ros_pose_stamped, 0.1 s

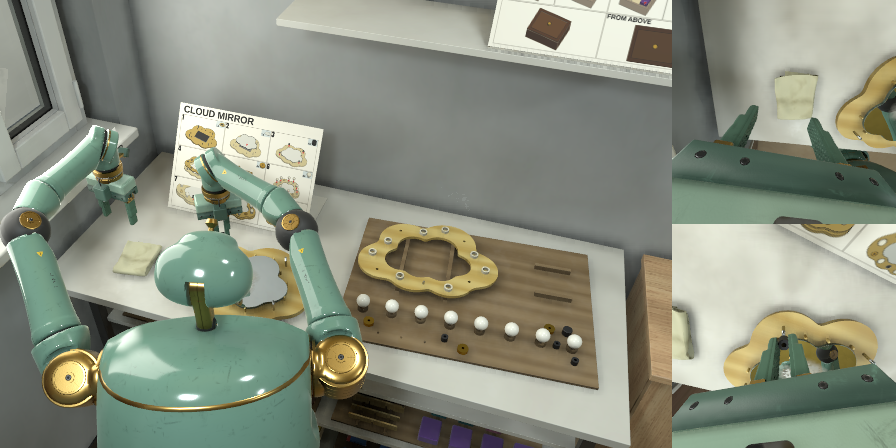R 664 21 80, 0 -1 -100, 21 -98 1, 14. L 674 269 141, 0 -1 -100, -46 -89 0, 70. Base. Camera -585 -162 1163, 76 -7 -65, -7 -100 2
right_pose: {position: {x: 0.6637, y: 0.0213, z: 0.0802}, orientation: {x: 0.994, y: 0.106, z: 0.000, w: 0.004}}
right_gripper: {position: 0.0139}
left_pose: {position: {x: 0.6745, y: 0.2695, z: 0.1410}, orientation: {x: 0.971, y: -0.239, z: 0.001, w: 0.003}}
left_gripper: {position: 0.0698}
base: {forward: 0.0000, left: 0.0000, turn_left: 0.000}

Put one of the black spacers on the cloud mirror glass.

right_pose: {position: {x: 0.6642, y: 0.0212, z: 0.0788}, orientation: {x: 0.994, y: 0.106, z: 0.000, w: 0.004}}
right_gripper: {position: 0.0004}
left_pose: {position: {x: 0.6744, y: 0.2693, z: 0.1411}, orientation: {x: 0.971, y: -0.239, z: 0.001, w: 0.003}}
base: {forward: 0.0001, left: 0.0003, turn_left: 0.000}
